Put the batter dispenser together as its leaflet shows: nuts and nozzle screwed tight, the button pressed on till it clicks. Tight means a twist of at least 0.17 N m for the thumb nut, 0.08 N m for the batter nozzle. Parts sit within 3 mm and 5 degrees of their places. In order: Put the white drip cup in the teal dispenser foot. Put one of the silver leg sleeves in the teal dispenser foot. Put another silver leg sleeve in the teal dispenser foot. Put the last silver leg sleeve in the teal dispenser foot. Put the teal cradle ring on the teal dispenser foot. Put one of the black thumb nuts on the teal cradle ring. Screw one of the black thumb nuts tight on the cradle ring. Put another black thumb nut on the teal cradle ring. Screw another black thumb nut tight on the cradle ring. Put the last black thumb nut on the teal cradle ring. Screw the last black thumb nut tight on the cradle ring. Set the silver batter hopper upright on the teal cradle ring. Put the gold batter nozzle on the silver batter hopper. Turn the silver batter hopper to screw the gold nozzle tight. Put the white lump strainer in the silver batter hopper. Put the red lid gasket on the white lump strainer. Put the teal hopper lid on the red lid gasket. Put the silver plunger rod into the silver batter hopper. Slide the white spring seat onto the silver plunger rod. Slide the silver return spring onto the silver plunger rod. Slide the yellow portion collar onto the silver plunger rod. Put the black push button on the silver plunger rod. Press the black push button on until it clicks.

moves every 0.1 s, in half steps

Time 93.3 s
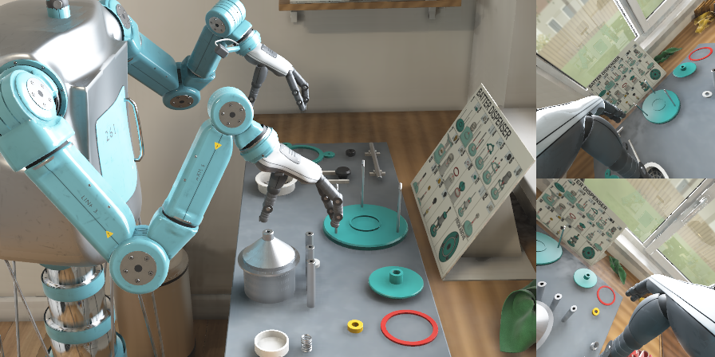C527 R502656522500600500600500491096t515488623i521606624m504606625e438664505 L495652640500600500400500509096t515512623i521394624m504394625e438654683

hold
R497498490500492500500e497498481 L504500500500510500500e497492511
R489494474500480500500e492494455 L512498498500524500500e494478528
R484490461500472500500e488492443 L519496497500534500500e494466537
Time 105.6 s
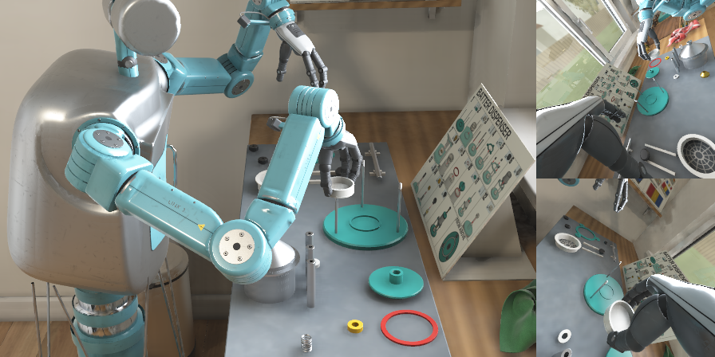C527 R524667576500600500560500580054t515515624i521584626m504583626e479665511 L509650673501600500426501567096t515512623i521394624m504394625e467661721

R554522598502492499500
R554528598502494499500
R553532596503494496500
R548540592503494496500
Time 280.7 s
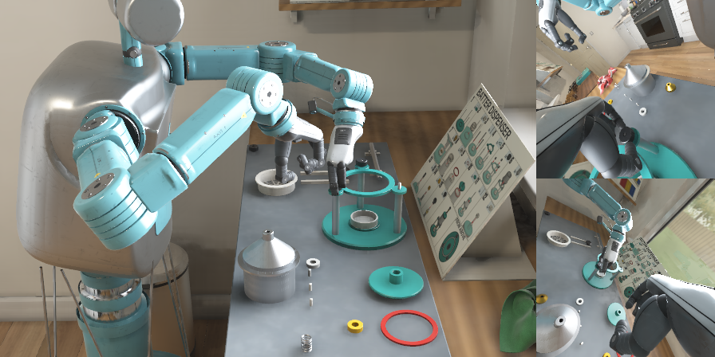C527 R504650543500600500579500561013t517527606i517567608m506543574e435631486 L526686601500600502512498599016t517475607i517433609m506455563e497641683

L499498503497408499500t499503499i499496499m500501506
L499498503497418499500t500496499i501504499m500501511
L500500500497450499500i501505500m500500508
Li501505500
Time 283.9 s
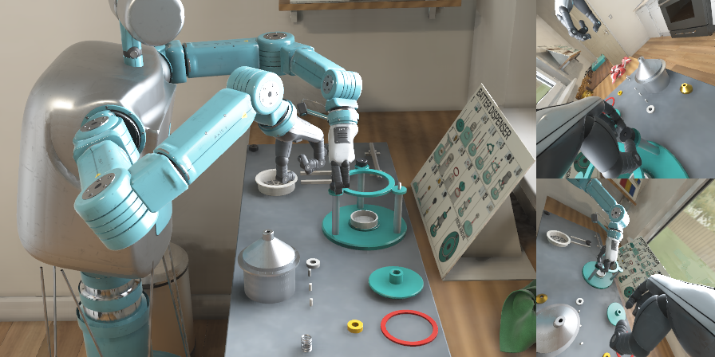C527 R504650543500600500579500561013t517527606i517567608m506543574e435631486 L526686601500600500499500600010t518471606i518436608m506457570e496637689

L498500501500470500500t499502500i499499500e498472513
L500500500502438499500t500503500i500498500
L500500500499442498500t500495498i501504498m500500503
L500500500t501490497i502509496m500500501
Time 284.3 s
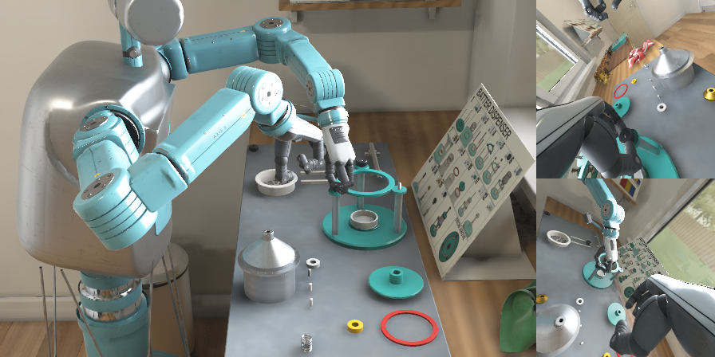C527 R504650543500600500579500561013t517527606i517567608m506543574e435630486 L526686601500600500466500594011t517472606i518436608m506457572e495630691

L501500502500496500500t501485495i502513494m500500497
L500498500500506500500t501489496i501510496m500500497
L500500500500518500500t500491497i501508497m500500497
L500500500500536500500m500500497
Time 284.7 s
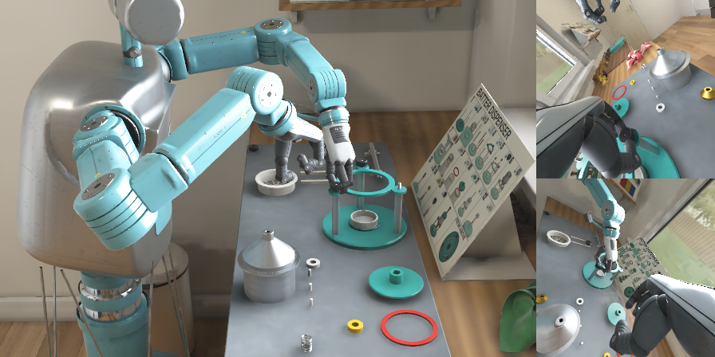C527 R504650543500600500579500561013t517527606i517567608m506543574e435631486 L526686601500600500474500597010t518471607i518436608m506457569e495631692

L501502497500550500500t500491496i502509496
L499502498500554500500t500491496m500500497
L499502498500554500500t500490496i502510495m500500497
L499502498502554499500t500488495i502512494
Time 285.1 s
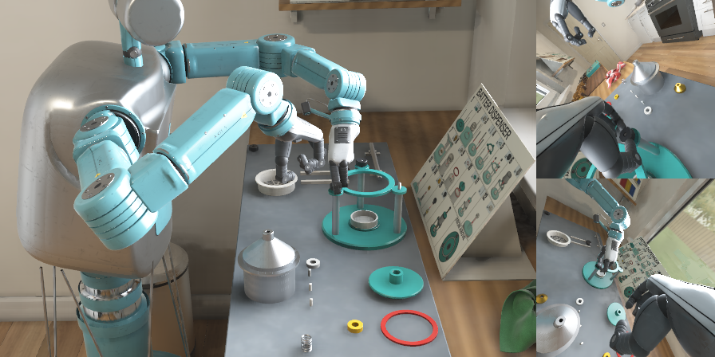C527 R504650543500600500579500561013t517527606i517567608m506543574e435631486 L526686601500600500513500599009t519471607i518436608m506456565e496638687

L498500496500542500500t499487494i502513493m500499498
L499502498500522500500t499486494
Lt499485493i503515492m500499499
Lt499483492i503517491m500499499
hold
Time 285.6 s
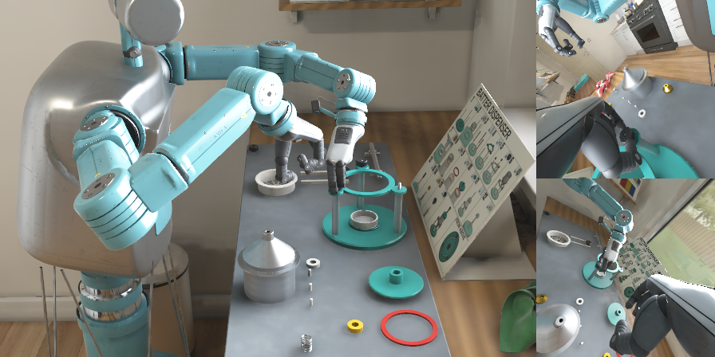C527 R504650543500600500579500561013t517527606i517567608m506543574e435631486 L526686601500600500527500596010t519471607i517436608m506455563e497640682

Lt500491496i502509496
Lt501500500i501500500m500501501
Lt500501500i500499500
Lt500502500i500498500
L499500498t499503501i499498500
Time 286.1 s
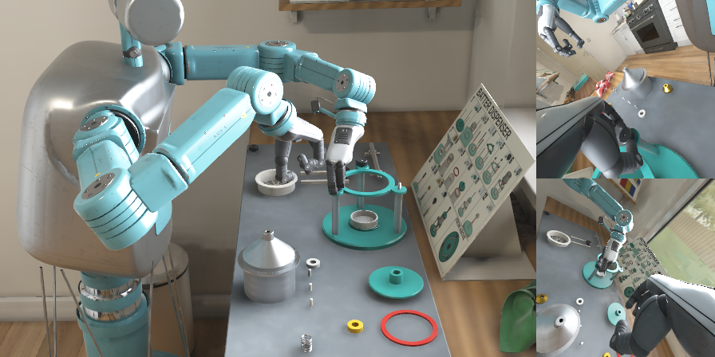C527 R504650543500600500579500561013t517527606i517567608m506543574e435631486 L526686601500600500527500596012t520472607i518435608m506456564e497640682

Lt499503501i499497500
L500500500t498507501i499494500m500500504
Lt497506500m500500506
Lt498502498i500497499m500500506
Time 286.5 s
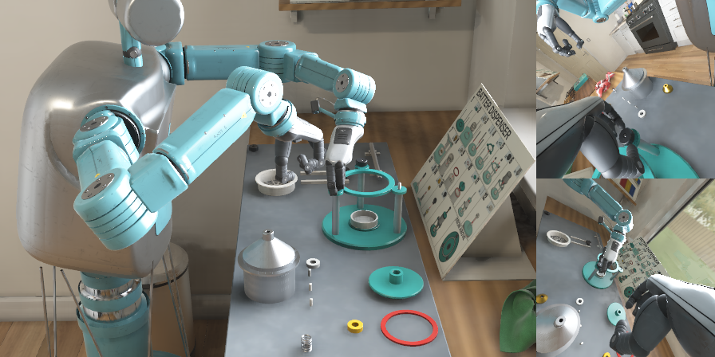C527 R504650543500600500579500561013t517527606i517567608m506543574e435631486 L525686601500600500527500596022t517479608i517429608m506456568e497640682

Lm500500506
L502490499t500498499e501486497
L502472499m500500503
L499454512500496500500m500500502
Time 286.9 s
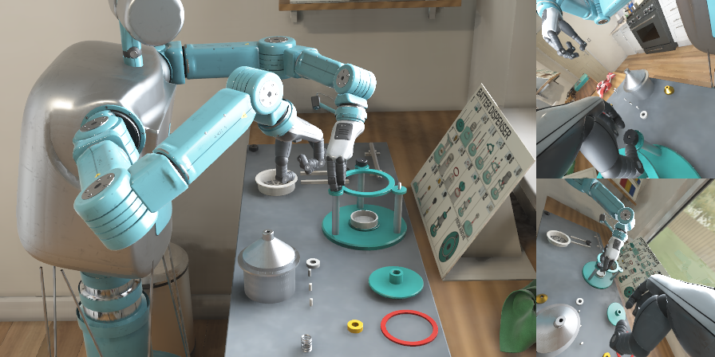C527 R504650543500600500579500561013t517527606i517567608m506543574e435631486 L526682601500600500527500596020t517478606i517429608m506456573e497638682

L491442534500488500500
L488444563500478500500
L485456587500470500500e478466604
L482466600501464502500e466468615
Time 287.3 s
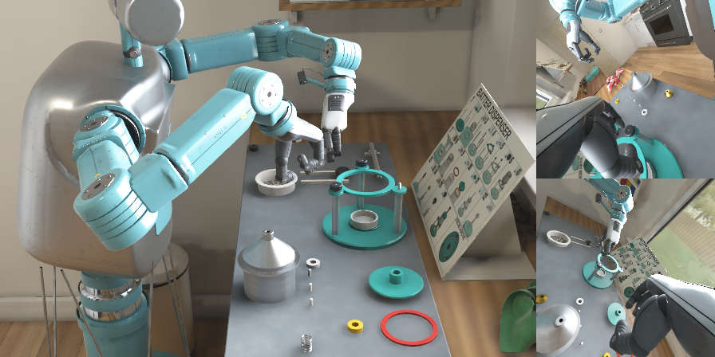C527 R504650543500600500579500561013t517527606i517567608m506543574e435631486 L523672615501600500509500600020t517477606i517429608m506456574e494631697

L480468603501462502500e456474614
L480468603501462502500e448478607
L481468601501464502500e442478596
L482468600501464502500
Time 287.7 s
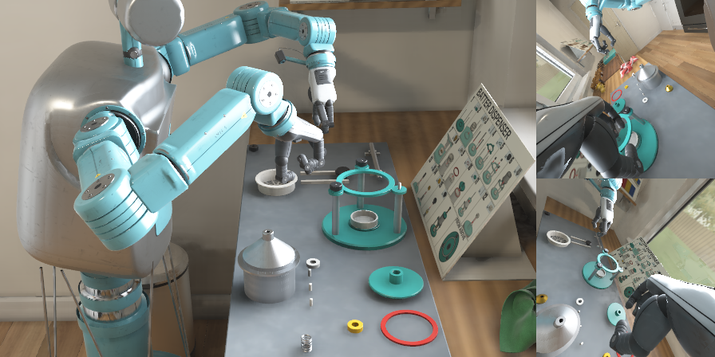C527 R504650543500600500579500561013t517527606i517567608m506543574e435631486 L519665637500600500481500598020t517477606i517429608m506456574e483626720

L481470601500464500500
L479470602500462500500
L477470602501462502500
L477470602501464502500e422496561
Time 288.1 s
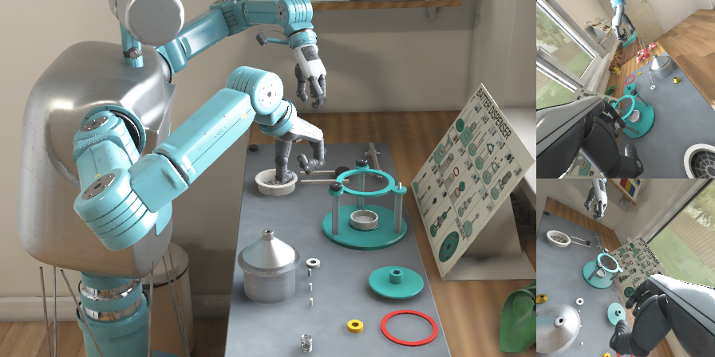C527 R504650543500600500579500561013t517527606i517567608m506543574e435631486 L514658659500600500455500589020t517477606i517429608m506456574e468625737

L479470602501464502500
L480470599501464502500
L481470598501464502500
L485474587501468502500
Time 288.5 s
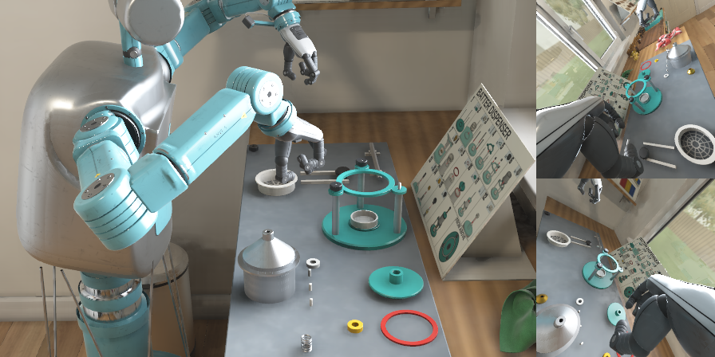C527 R504650543500600500579500561013t517527606i517567608m506543574e435631486 L510652680500600500433500574020t517477606i517429608m506456574e451627748

L487478570502474499500
L492486545502484499500
L497494520
L500498504501498502500
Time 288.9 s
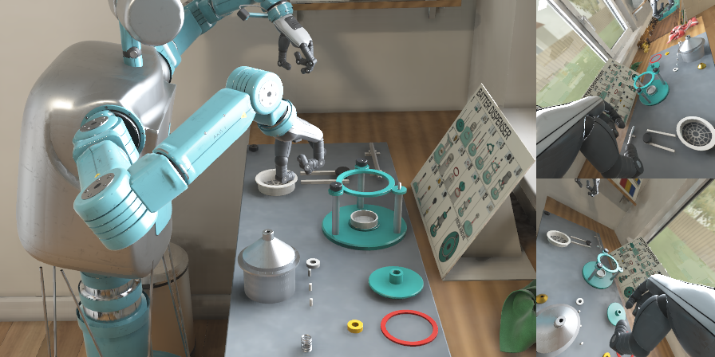C527 R504650543500600500579500561013t517527606i517567608m506543574e435631486 L508650688500600500426500567020t517477606i517429608m506456574e444629751

hold
L500500500
B499501504
B497504515
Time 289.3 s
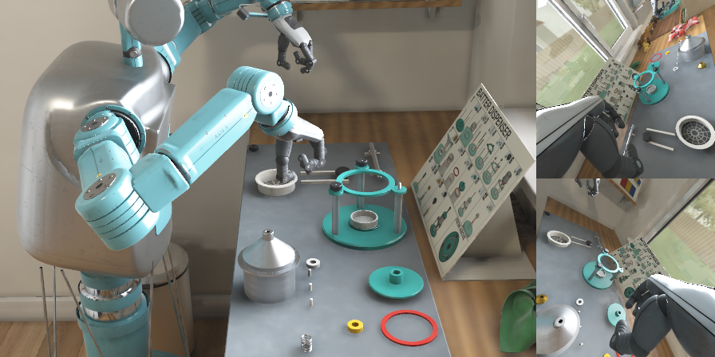C527 R504650544500600500578500562013t517527606i517567608m506543574e435631486 L508650689500600500425499566020t517477606i517429608m506456574e443629751

B494509531
B490513546
B487516557
B486518564
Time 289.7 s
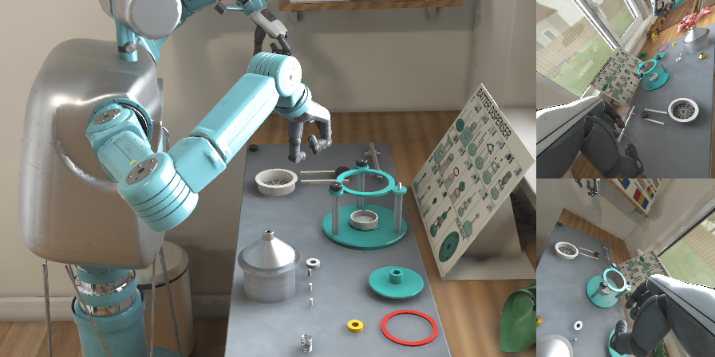C527 R510650568500600500568500573013t517527606i517567608m506543574e448631498 L491650712500600500416500554020t517477606i517429608m506456574e422629762

B485518567
B485517566
B487516560
B489514551
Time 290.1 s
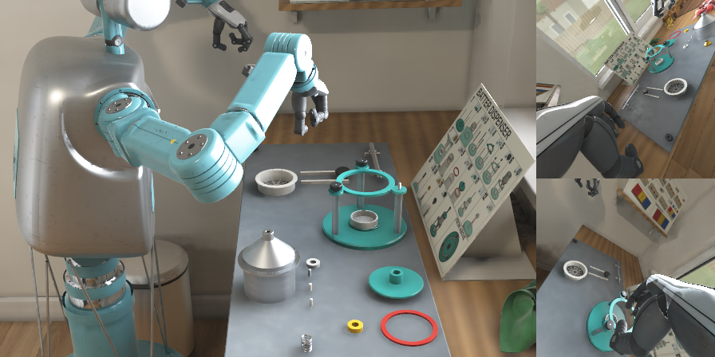C527 R511650599500600500553500585013t517527606i517567608m506543574e465631519 L465650736500600500407500537020t517477606i517429608m506456574e387629772

B492510538
B495506523
hold
hold
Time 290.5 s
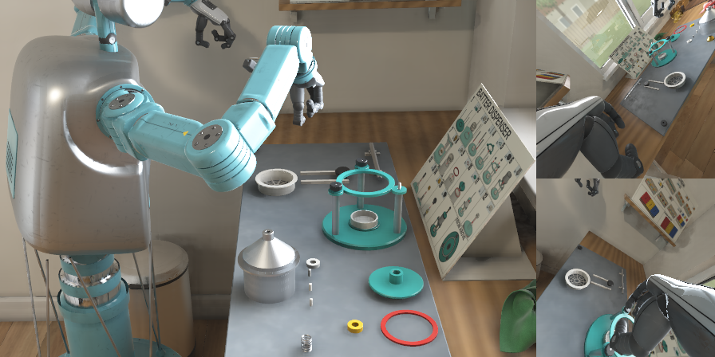C527 R510650608500600500548500588013t517527606i517567608m506543574e471631528 L457650743500600500405500531020t517477606i517429608m506456574e372629774

hold
hold
hold
R492512524
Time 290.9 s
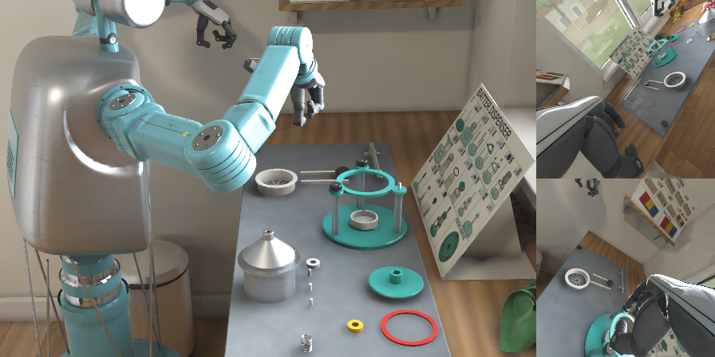C527 R511650608500600500548500588013t517527606i517567608m506543574e471631528 L457650742500600500405500532020t517477606i517429608m506456574e373629774

R487526552500498500500t500499500i500501500
R481536576500496500500
R479542585500494500500t500498500i500502500
R475546590t500499500
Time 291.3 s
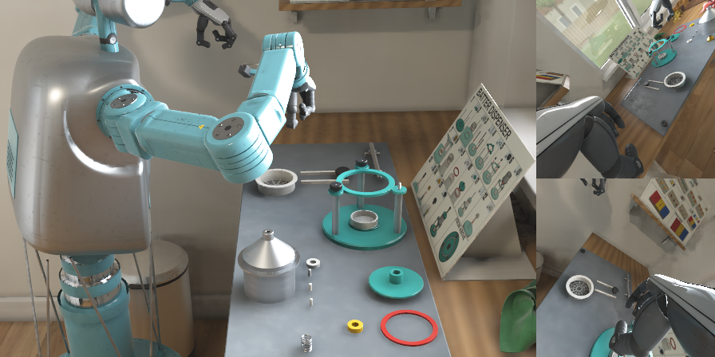C527 R507658625500600499545501589015t517525606i517568608m506544574e478630534 L457650742499600500405499531020t517477606i517429608m506456574e373629774

R472546594500496500500t500499500e549492555
R473544595502494499500t500499500
R473542595502494499500i500501499
R475542594500496500500t500499500
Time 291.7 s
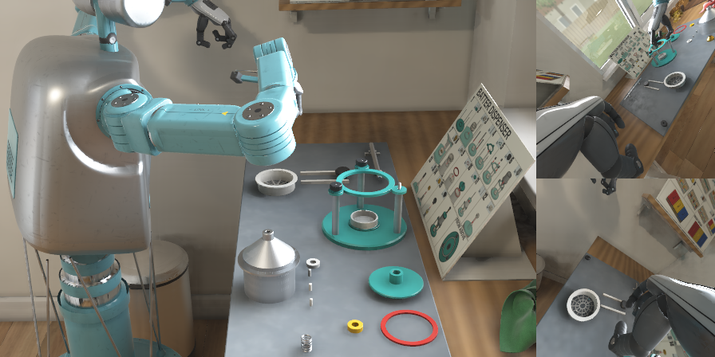C527 R501667645500600499542501591017t517525606i517569608m506544574e489629548 L457650742499600500405499531020t517477606i517429608m506456574e373629774

R476542596500496500500t500498500i500501500
R473544595502494499500e538506590
R471546596i500501500e532508592
R471548595502496499500e526514597
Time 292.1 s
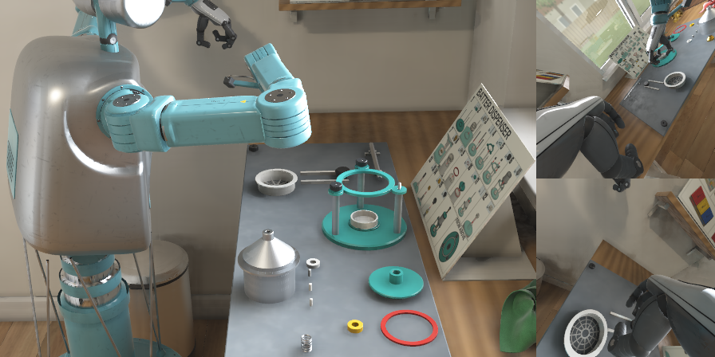C527 R495677665500600499539501592019t517523606i517570608m506544574e498630568 L457650742499600500405499531020t517477606i517429608m506456574e373629774

R471548596502494499500t499499500i499502500e520520598
R473546595e512522600
R475544594500496500500t500498500e505524597
R476544592500496500500t500499500i500501500e498526596
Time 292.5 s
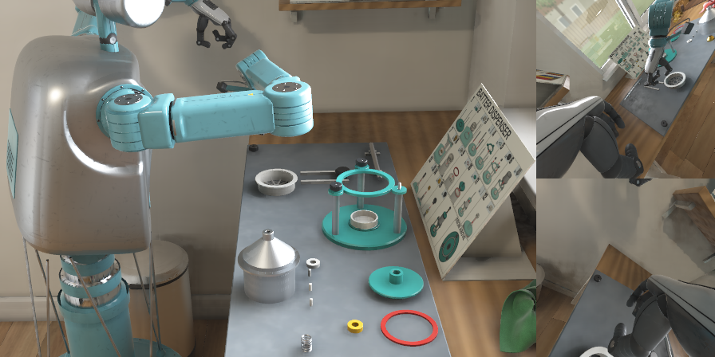C527 R489687685500600499535501593021t517522606i517572608m506544574e500635590 L457650742499600500405499531020t517477606i517429608m506456574e373629774

R478546591502494499500t500499500i500501500e491528591
R479544593t500499500e484528590
R476544592502496499500i500501500e478530591
R476546592502496499500t500499500e472530589
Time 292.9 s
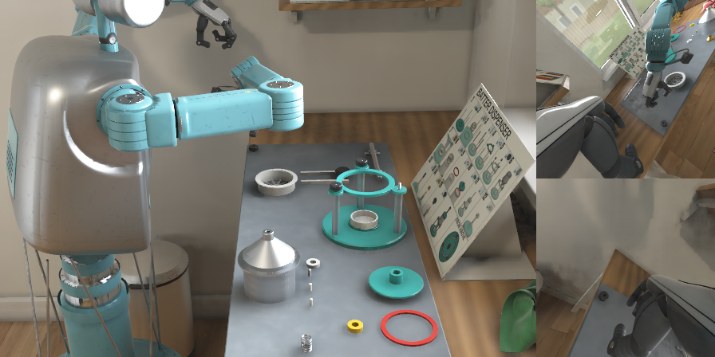C527 R484696705500600499532501595023t517521606i517573608m506544574e497640610 L457650742499600500405499531020t517477606i517429608m506456574e373629774

R478544588502496499500i500501500
R484534574502496499500
R489524553
R497514529e483520524
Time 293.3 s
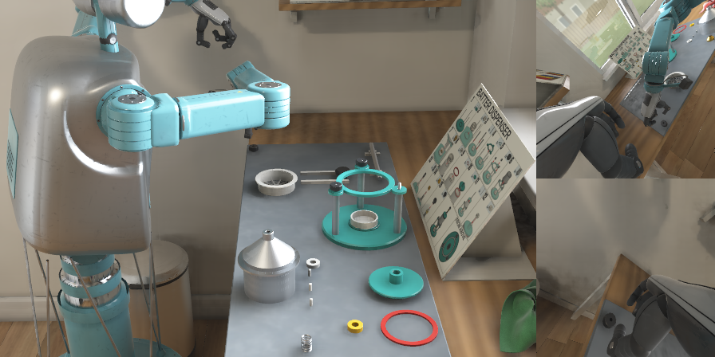C527 R480703719500600500530500595023t517520606i517574608m506544574e491646625 L457650742500600500405500531020t517477606i517429608m506456574e373629774

R500506509
R503500501500500500500
hold
hold
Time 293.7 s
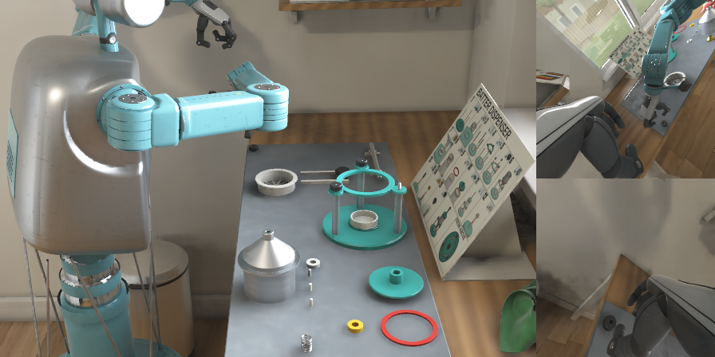C527 R480703720500600500530500595023t517520606i517574608m506544574e490647626 L457650742500600500405500532020t517477606i517429608m506456574e373629774

hold
hold
R502500499
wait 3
R499520498e498526496
R499540498e495546496
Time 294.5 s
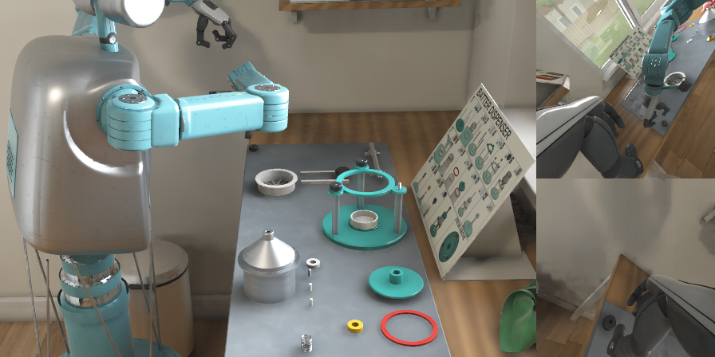C527 R481704720500600500530500595023t517520606i517574608m506544574e490649625 L457650742500600500405500531020t517477606i517429608m506456574e373629774

R499550498e494546497
R500544500e491542496
R499538498e490542494
R499532498e491534496
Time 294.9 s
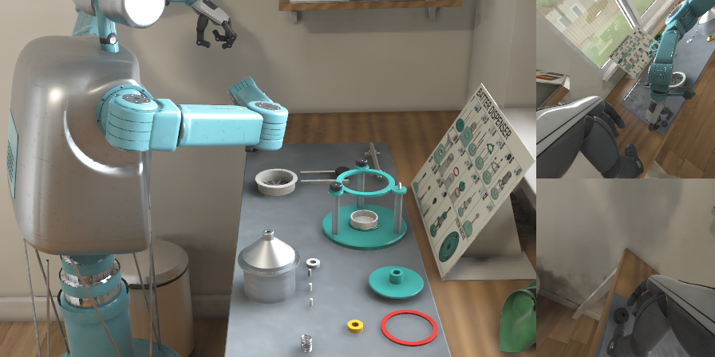C527 R480714719500600500530500595023t517520606i517574608m506544574e488659625 L457650742500600500405500531020t517477606i517429608m506456574e373629774

R502520499
hold
hold
Rt500503500i500497500
Rt501508500i501492500
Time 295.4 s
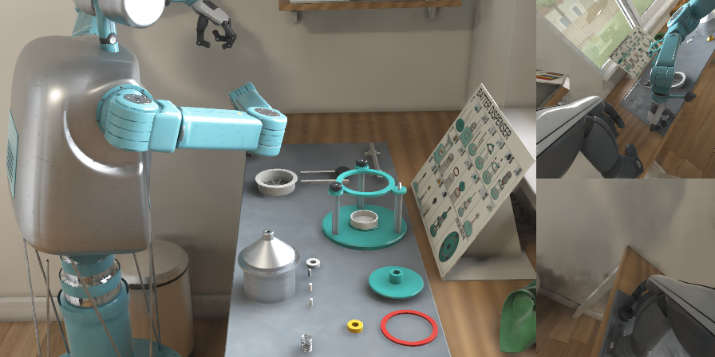C527 R481716719500600500530500595023t517521606i517573608m506544574e487661625 L457650742500600500405500532020t517477606i517429608m506456574e373629774

Rt501512500i501488500
Ri501490500
Rt500506500i501495500
Rt499494499i500499499
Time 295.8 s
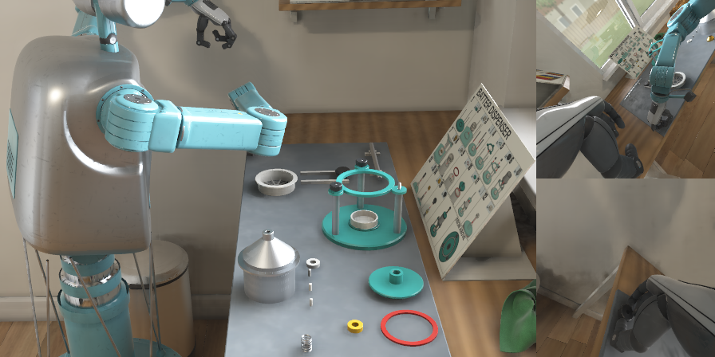C527 R481716719500600500530500595010t517529607i517565609m506544574e487661625 L457650742500600500405500532020t517477606i517429608m506456574e373629774

Rt500496498i501497497m500500498
Rt500499498i501495497m500500497
Rm500500497
R500494500t500504499i500495499m500500497
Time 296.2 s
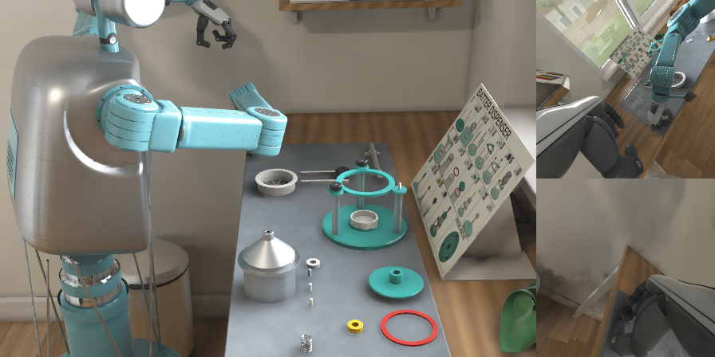C527 R481716719500600500530500595011t517526606i518562606m506544572e487661625 L457650742500600500405500532020t517477606i517429608m506456574e373629774

R500484500t500505499m500500497
R501472502i501495499m500500497
R501464502i501494498m500500497
R503462501m500500497
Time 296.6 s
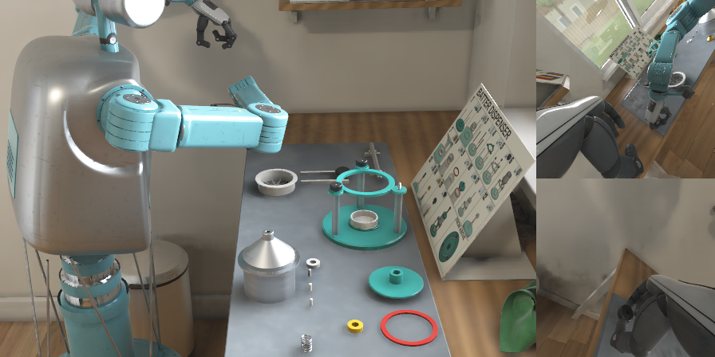C527 R481711719500600500530500595009t517529606i518563608m506544568e488658625 L457650742500600500405500532020t517477606i517429608m506456574e373629774

R502466499i501493497m500500497
R502478499
Rm500500497
hold
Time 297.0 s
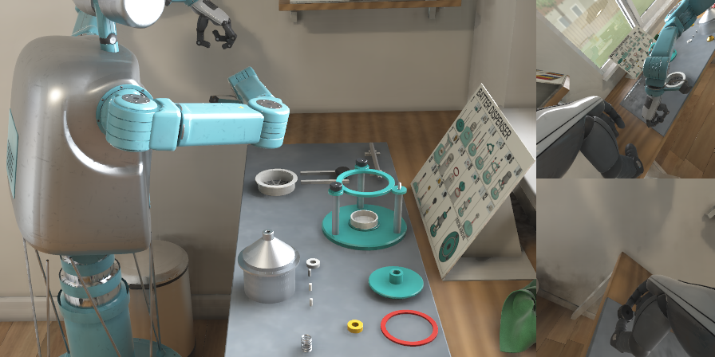C527 R481706719500600500530500595009t517529606i518563608m506544565e489656625 L457650742500600500405500531020t517477606i517429608m506456574e373629774

hold
Rm500501499
hold
R498502501
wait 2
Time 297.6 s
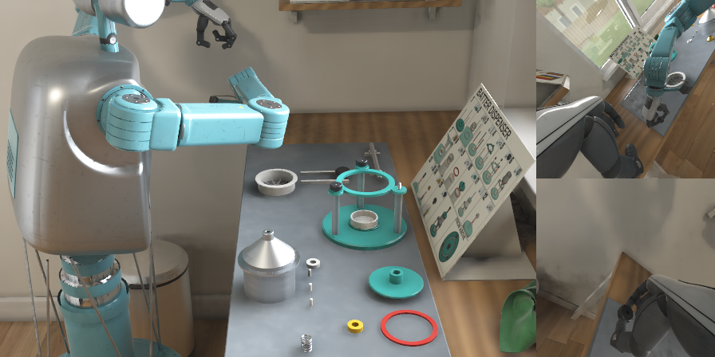C527 R481707719500600500530500595010t517529606i518563608m506545563e489656625 L457650742500600500405500531020t517477606i517429608m506456574e373629774

hold
R512482480500498500500
R526464459500496500500
R539450441500496500500e535468438
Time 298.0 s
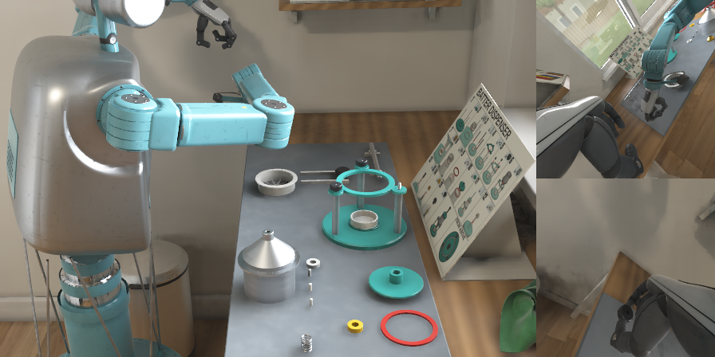C527 R484702714500600500528500596010t517529606i518563608m506545563e491655620 L457650742500600500405500532020t517477606i517429608m506456574e373629774

R543442432501494502500e537464429
R547436426501494502500e533464422
R549436422500494500500
R551434426500494500500
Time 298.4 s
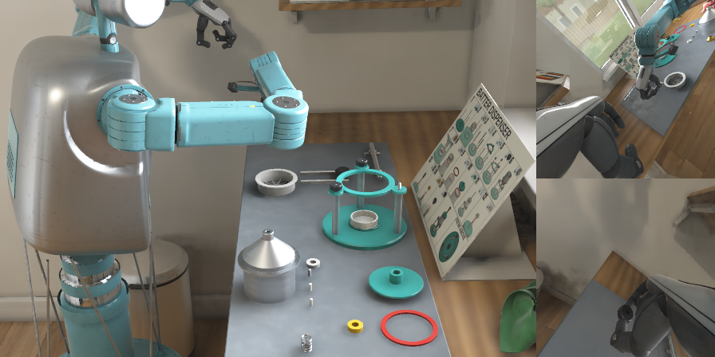C527 R494688698500600501524499597010t517529606i518563608m506545563e498647604 L457650742500600500405500532020t517477606i517429608m506456574e373629774

R552432427498494501500
R553436425498494501500
R555446419498494501500
R556462412498494501500
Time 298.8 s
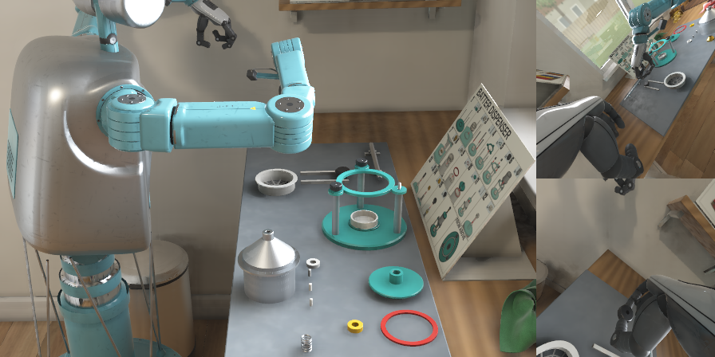C527 R506676681500600501520499598010t517529606i518563608m506545563e500642589 L457650742500600500405500532020t517477606i517429608m506456574e373629774

R557478407498494501500e496492419
R561494405500496500500e491498419
R564500407500496500500e488504425
R567502408498494501500e485506433
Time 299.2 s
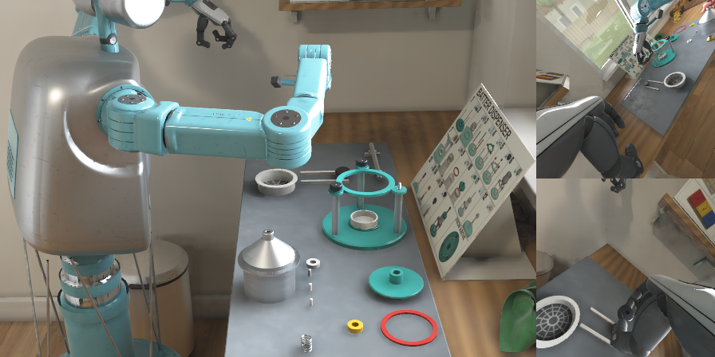C527 R519674662500600501516499599010t517529606i518563608m506545563e499642571 L457650742500600500405500532020t517477606i517429608m506456574e373629774

R567498408498494501500
R564496407500494500500
R563498406500494500500
R563504406498496501500
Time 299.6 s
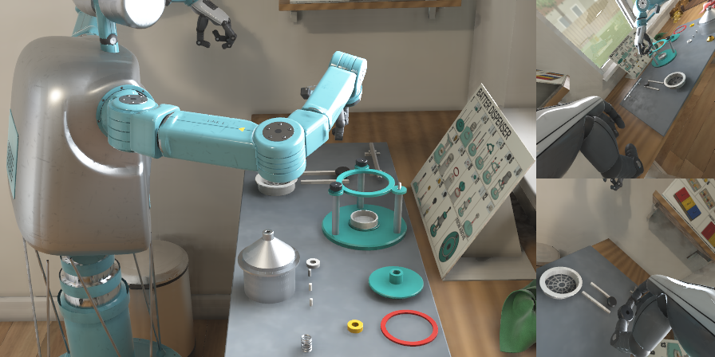C527 R533674642499600501512499599010t517529606i518563608m506545563e495643560 L457650742500600500405500531020t517477606i517429608m506456574e373629774

R563508406498496501500
R563510408499494498500e490498476
R563514408499494498500e492496484
R563512408500494500500
